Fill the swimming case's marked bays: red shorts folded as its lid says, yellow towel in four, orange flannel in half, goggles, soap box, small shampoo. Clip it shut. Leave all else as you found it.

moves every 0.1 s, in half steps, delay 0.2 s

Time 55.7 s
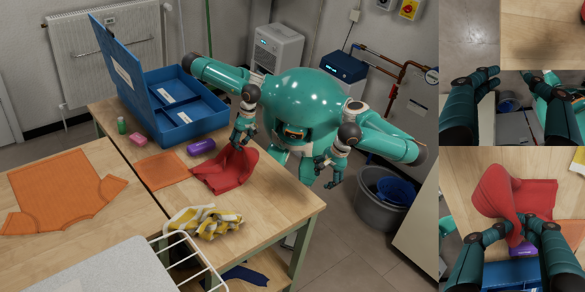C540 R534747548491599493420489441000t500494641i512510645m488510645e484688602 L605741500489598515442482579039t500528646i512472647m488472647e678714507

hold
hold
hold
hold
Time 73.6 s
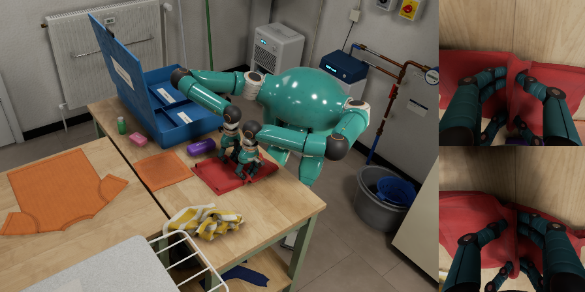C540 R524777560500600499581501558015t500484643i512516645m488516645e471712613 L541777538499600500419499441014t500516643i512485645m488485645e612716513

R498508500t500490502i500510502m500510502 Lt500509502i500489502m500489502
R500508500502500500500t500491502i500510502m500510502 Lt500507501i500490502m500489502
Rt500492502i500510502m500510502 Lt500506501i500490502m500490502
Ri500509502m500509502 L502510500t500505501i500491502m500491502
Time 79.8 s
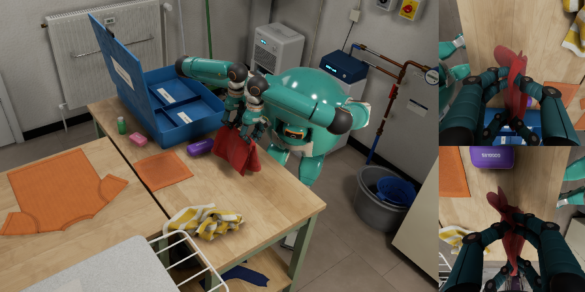C540 R525729560498600498581503559000t500491642i512507644m488507644e477695611 L542729539498600499419498441002t500509643i512490645m488491645e612692522

R504454501499500504500 L500450502498500502500
R504454501 L500452502498500502500
R504454501498500502500 L501452504498500502500
R505452503496500503500 L501452504498500502500
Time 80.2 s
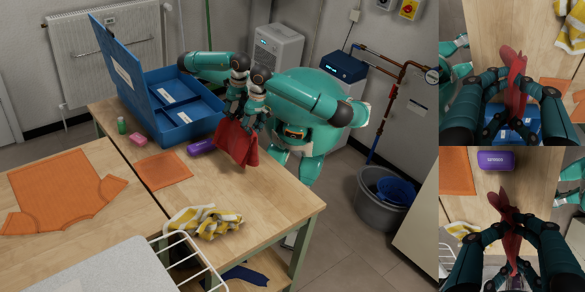C540 R526719560496600497581505559000t500491642i512507644m488507644e480691610 L542718539497600498419496441002t500509643i512490645m488491645e612687525

R503452504e514476499 L501456504496500503500
R501470504e511482502 L501472504
R500490502500500502500
hold
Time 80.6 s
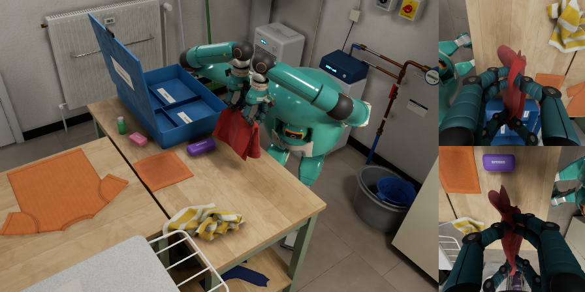C540 R527710561495600496580507559000t500491642i512507644m488507644e482687609 L542710540495600496420493441002t500509643i512490645m488491645e612682528

hold
R500500500
hold
hold
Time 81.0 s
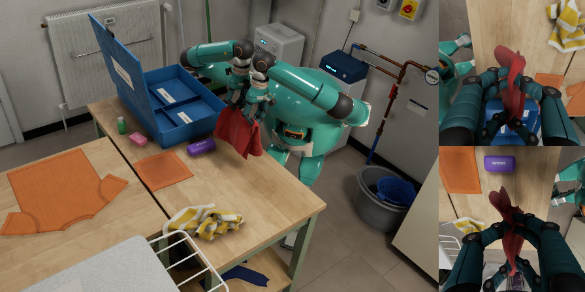C540 R527710561494600496580507559000t500491642i512507644m488507644e482686609 L542710540495600496420493441002t500509643i512490645m488491645e612682528

hold
hold
hold
hold
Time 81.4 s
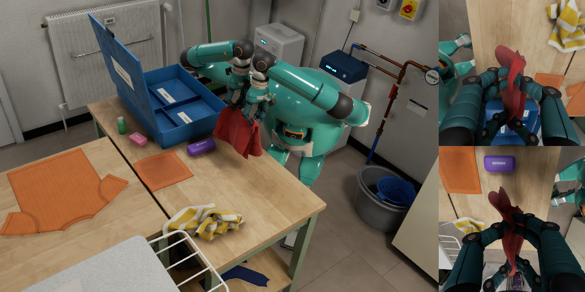C540 R527710561494600496580507559000t500491642i512507644m488507644e482686609 L542710540495600496420493441002t500509643i512490645m488491645e612682528

hold
hold
hold
hold
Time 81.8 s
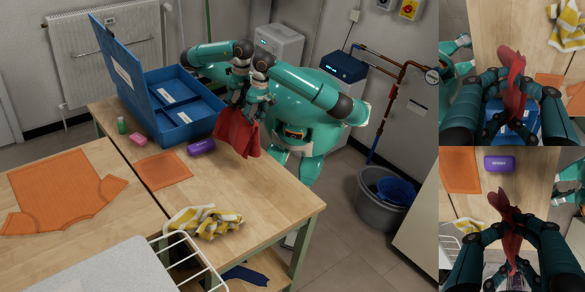C540 R527710561494600496580507559000t500491642i512507644m488507644e482686609 L542710540495600496420493441002t500509643i512490645m488491645e612682528

hold
hold
hold
hold
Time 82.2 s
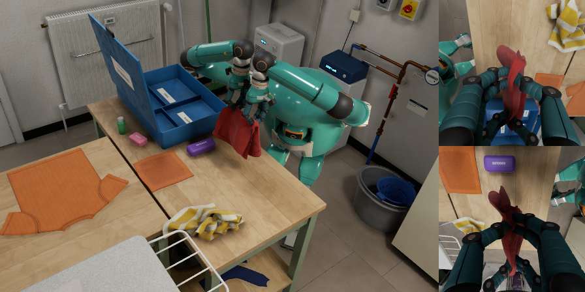C540 R527710561494600496580507559000t500491642i512507644m488507644e482686609 L542710540495600496420493441002t500509643i512490645m488491645e612682528

hold
hold
hold
hold
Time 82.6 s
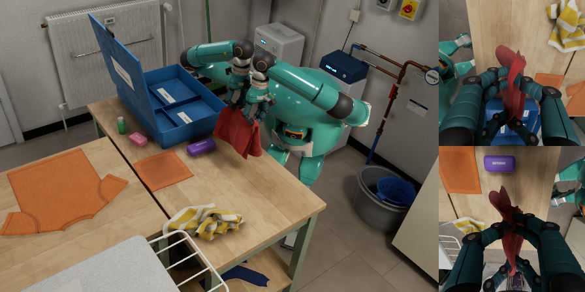C540 R527710561494600496580507559000t500491642i512507644m488507644e482686609 L542710540495600496420493441002t500509643i512490645m488491645e612682528

hold
hold
hold
hold
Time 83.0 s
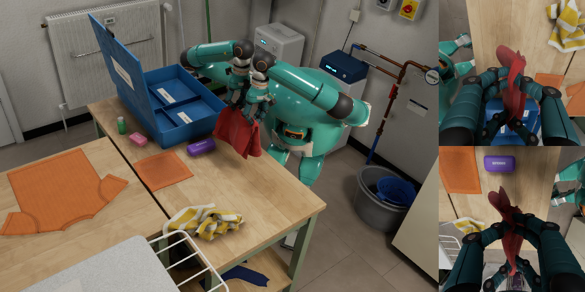C540 R527710561494600496580507559000t500491642i512507644m488507644e482686609 L542710540495600496420493441002t500509643i512490645m488491645e612682528

hold
hold
hold
B500499500
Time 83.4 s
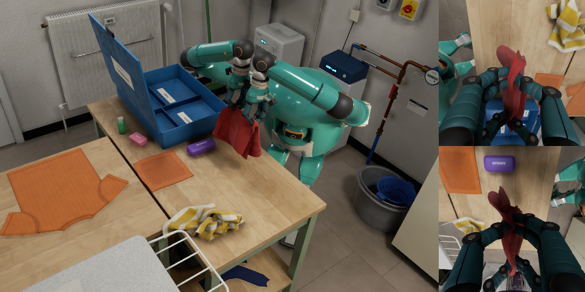C540 R527710561494600496580507559000t500491642i512507644m488507644e482686609 L542710540495600496420493441002t500509643i512490645m488491645e612682528

B498497500
B495493500
B492489500
B489485500
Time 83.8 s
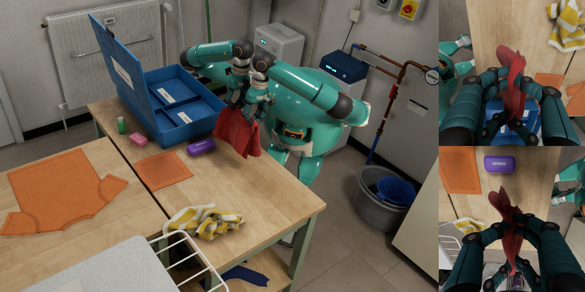C540 R526710562494600496580507559000t500491642i512507644m488507644e481686611 L541710541495600496420494441002t500509643i512490645m488491645e611683530

B487481500
B485477500
B483474499
B481472499
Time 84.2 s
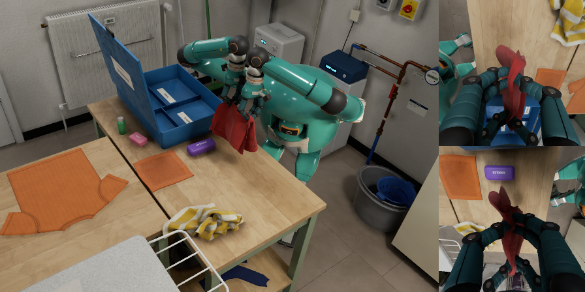C540 R521710571494600496580507559000t500491642i512507644m488507644e477686619 L537710549495600496420493441002t500509643i512490645m488491645e606682538

B479469500
B477467500
B476465500
B475463499
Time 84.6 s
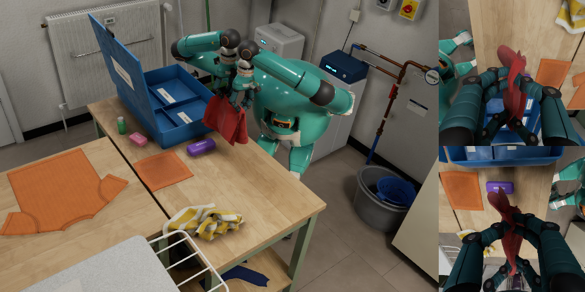C540 R512710587494600496581507559000t500491642i512507644m488507644e469686633 L527710565495600496419494441002t500509643i512490645m488491645e598682552

B474462499
B473461499
B473461500
B474461500
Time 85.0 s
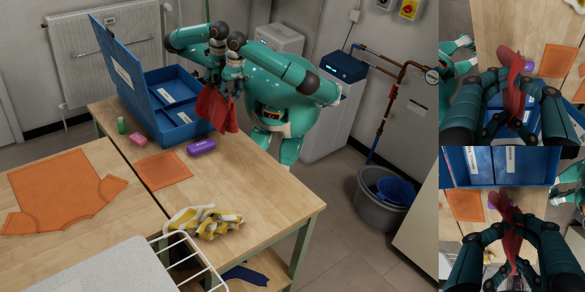C540 R503710602494600496581507559000t500491642i512507644m488507644e459686650 L519710580495600496419494441002t500509643i512490645m488491645e588682569

B474462500
B475464499
B476465499
B477466500
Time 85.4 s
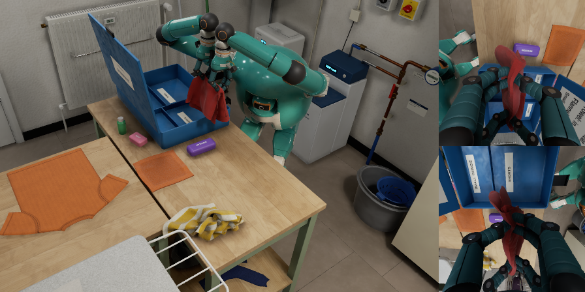C540 R493710619494600496581507559000t500491642i512507644m488507644e449686668 L509710598495600496419494441002t500509643i512490645m488491645e578682586

B479468500
B480471500
B482474499
B484477500
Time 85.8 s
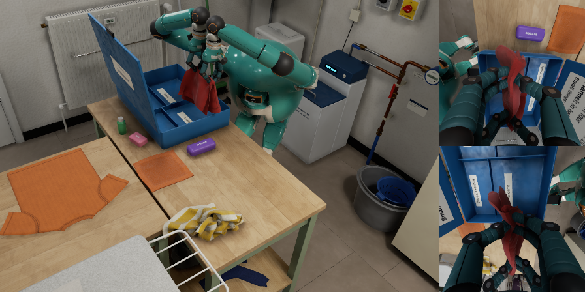C540 R485710634494600496581507559000t500491642i512507644m488507644e441686682 L500710612495600496419494441002t500509643i512490645m488491645e570682601

B487480500
B489484500
B492488500
B494492500
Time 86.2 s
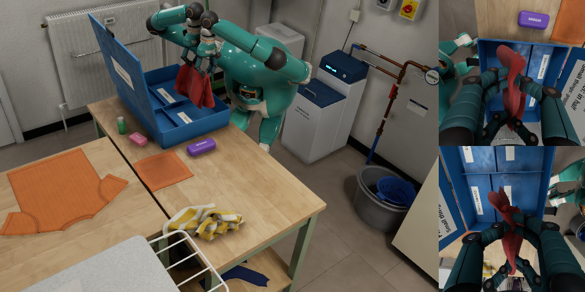C540 R480710643494600496581507559000t500491642i512507644m488507644e436686692 L495710622495600496419494441002t500509643i512490645m488491645e564682610

hold
hold
hold
hold
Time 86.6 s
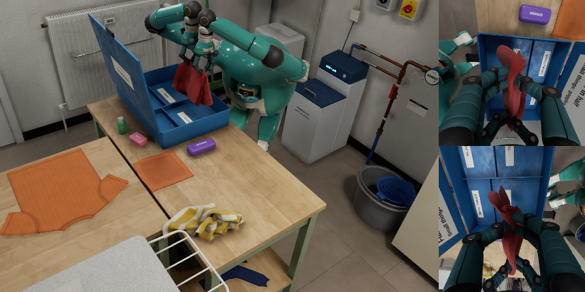C540 R479710646494600496581507558000t500491642i512507644m488507644e435686694 L494710624495600496419493441002t500509643i512490645m488491645e563682612

hold
hold
hold
R502500502 L502500502
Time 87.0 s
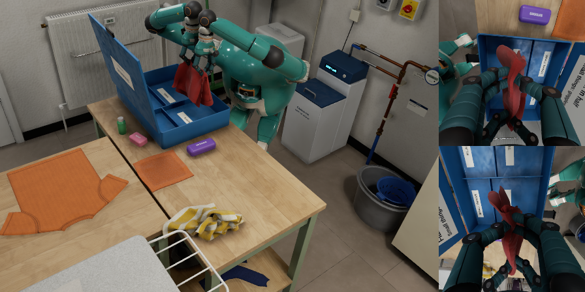C540 R479710645494600496581507559000t500491642i512507644m488507644e435686694 L494710624495600496419493441002t500509643i512490645m488491645e563682612

R514504510 L514506510
R528506519500502500500 L526510518500502500500
R535508522502502498500 L532512521502502500500
R533510523502502498500 L530512521502502498500
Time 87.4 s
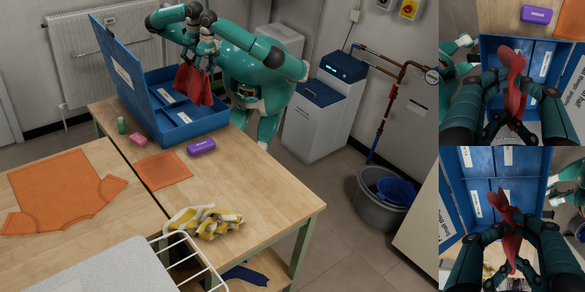C540 R483711648494600496581507558000t500491642i512507644m488507644e435686694 L498711626495600496419493442002t500509643i512490645m488491645e566683610

R531510523502502498500 L530512521502502498500
R529512525502502498500 L530512519
R519528517502502498500 L523528512502502498500
R507544505504500497500e489512508 L509544506503502495500
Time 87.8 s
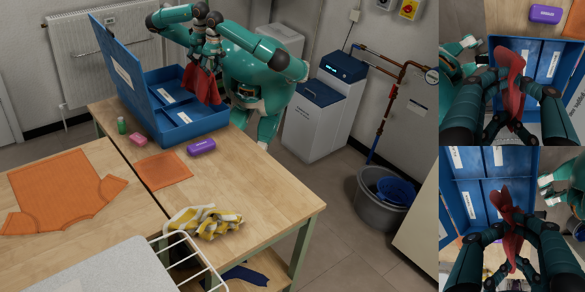C540 R489714653496600497582505557000t500491642i512507644m488507644e435685694 L504714631496600497418494443002t500509643i512490645m488491645e570683607

R498554500503500495500 L502554502503500495500
R496556501503500495500 L500554502503500495500
R498554502503500495500 L502552502503500495500
R500550502 L501548504504500497500
